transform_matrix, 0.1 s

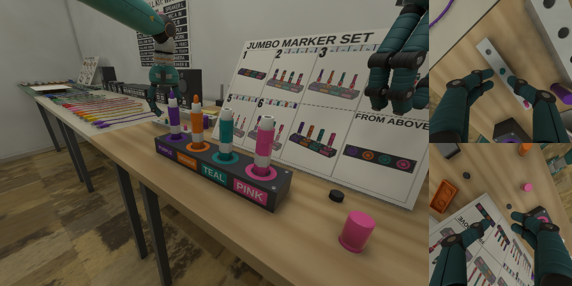R 496 18 168, 0 0 -100, -84 55 0, 35, tips 0 -27 146, 12 26 147, -12 26 147. L 516 563 58, -4 11 -99, 77 -64 -10, 23, tips 0 20 145, 12 -19 147, -12 -19 147. Base. Head 40 25. Camera 175 59 207, 70 58 -42, 64 -77 0
right matrix: -0.545 -0.838 0.004 0.496 -0.838 0.545 -0.002 0.018 0.000 -0.005 -1.000 0.168; gripper: 0.035; thumb: 0.000 -0.027 0.146; index: 0.012 0.026 0.147; middle: -0.012 0.026 0.147
left matrix: 0.642 0.766 -0.035 0.516 0.764 -0.636 0.107 0.563 0.060 -0.095 -0.994 0.058; gripper: 0.023; thumb: 0.000 0.020 0.145; index: 0.012 -0.019 0.147; middle: -0.012 -0.019 0.147
base: 0.000 0.000 0.000
head: 0.697 0.429

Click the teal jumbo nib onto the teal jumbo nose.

right thumb: 0.000 -0.026 0.146
left matrix: 0.641 0.767 -0.033 0.516 0.765 -0.635 0.109 0.563 0.063 -0.095 -0.993 0.053
head: 0.695 0.429
